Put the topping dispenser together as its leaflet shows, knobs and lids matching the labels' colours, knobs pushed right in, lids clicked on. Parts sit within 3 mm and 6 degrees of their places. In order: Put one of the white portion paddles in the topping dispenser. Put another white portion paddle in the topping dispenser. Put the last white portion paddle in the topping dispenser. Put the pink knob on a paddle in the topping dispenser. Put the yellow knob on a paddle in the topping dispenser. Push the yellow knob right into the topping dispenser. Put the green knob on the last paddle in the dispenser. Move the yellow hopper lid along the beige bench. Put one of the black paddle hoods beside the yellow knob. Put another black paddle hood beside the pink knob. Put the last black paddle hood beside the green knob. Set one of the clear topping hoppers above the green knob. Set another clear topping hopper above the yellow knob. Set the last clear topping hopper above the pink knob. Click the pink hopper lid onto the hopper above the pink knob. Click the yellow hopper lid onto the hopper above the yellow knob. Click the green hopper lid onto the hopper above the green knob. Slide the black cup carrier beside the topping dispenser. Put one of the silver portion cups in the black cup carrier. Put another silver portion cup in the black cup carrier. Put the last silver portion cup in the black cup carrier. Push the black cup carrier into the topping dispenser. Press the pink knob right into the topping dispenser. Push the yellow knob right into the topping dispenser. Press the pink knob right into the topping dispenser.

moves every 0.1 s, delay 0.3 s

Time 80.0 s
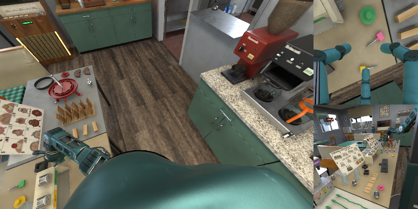C554 R366689295485597516546493589065t500459653i535520652m465520652e442625272 E475555

R498500494 B500500495
R498500494500499500500 B500500496
R498500495500499500500 B500500497
R498500496 B500500497
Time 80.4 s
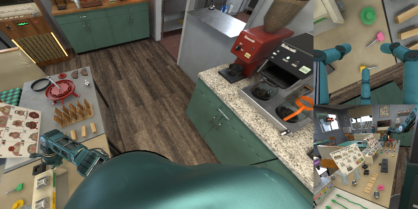C554 R364689292484597516544492590065t500459653i535520652m465520652e441624271 E475555

R498500497
R499500497500499500500 B500500499
R499500497
R499500496
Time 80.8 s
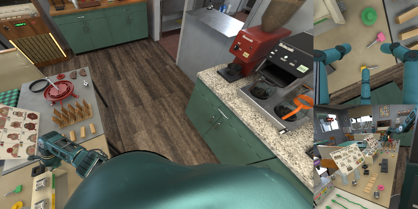C554 R363689290484597516543492590065t500459653i535520652m465520652e441624270 E475555

R499500496500499500500
B501500502
R500500498 B501500503
R501500499 B502500504
